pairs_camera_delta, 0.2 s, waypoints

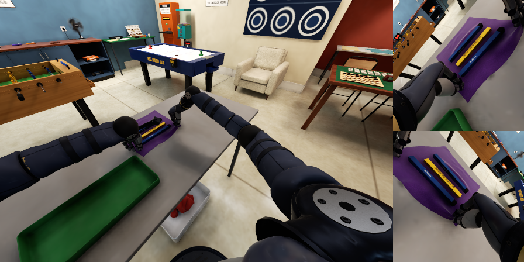R -112 -40 747, 3 75 66, -90 -27 35, 0, tips 16 40 125, 22 51 126, 4 48 126, -13 47 121, -28 49 109. L -264 77 614, 2 76 65, 55 53 -64, 0, tips 15 -44 125, 22 -51 126, 5 -47 125, -13 -47 122, -28 -49 109. Base. Camera 487, 0 -75 -66

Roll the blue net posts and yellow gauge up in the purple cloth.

R: position x=+0 y=-8 z=-7 rotation rx=+0.0 ry=+0.0 rz=+0.1 thumb thumb_x=+1 thumb_y=+22 thumb_z=-8 index index_x=-2 index_y=-11 index_z=-4 middle middle_x=+1 middle_y=-7 middle_z=-3 ring ring_x=+0 ring_y=+0 ring_z=+0 little little_x=+0 little_y=+1 little_z=+0 | L: position x=+0 y=-9 z=-7 rotation rx=+0.0 ry=-0.1 rz=+0.0 grip=+1 thumb thumb_x=+2 thumb_y=-18 thumb_z=-7 index index_x=-1 index_y=+13 index_z=-5 middle middle_x=+0 middle_y=+5 middle_z=-3 ring ring_x=+0 ring_y=+0 ring_z=+0 little little_x=+0 little_y=+0 little_z=+0 | base forward=+0 left=+0 turn_left=+0.0
